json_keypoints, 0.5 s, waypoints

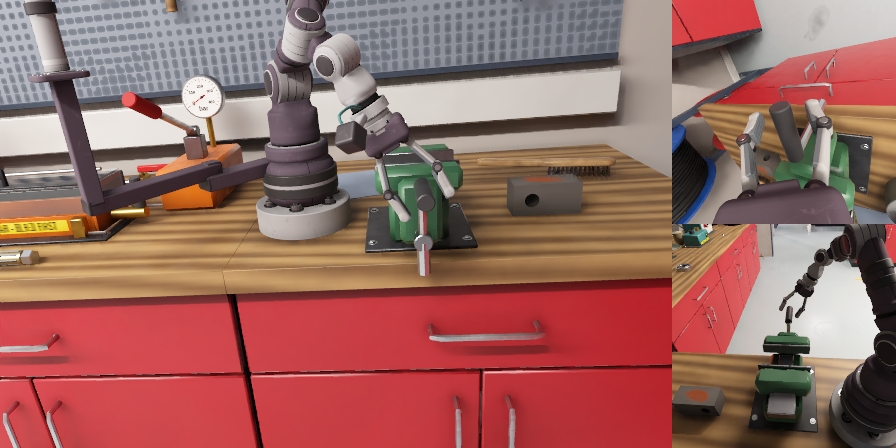R 335 -56 1008, 33 33 -88, -63 -62 -47, 46. Camera 716 -488 1201, -74 57 -36, 64 76 -9
{"arm": {"points": [294.6, -95.4, 1114.1, 355.5, -35.2, 1023.7, 313.9, -76.5, 992.6]}}

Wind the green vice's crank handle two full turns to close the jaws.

{"arm": {"points": [292.2, -94.4, 1117.4, 339.1, -48.1, 1016.5, 325.4, -61.7, 1006.3]}}
